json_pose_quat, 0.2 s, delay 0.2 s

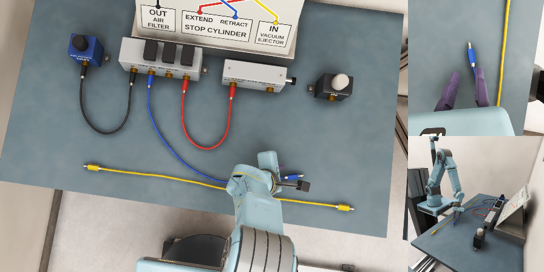R 450 -147 45, 15 -56 -82, -96 -26 0, 30. Camera 389 55 1105, 14 2 -99, 14 -99 0
{"arm": {"position": [0.450, -0.147, 0.045], "rotation": [0.184, 0.758, -0.578, 0.239], "gripper": 0.030}}

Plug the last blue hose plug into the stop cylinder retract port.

{"arm": {"position": [0.451, -0.148, 0.043], "rotation": [0.183, 0.756, -0.580, 0.240]}}
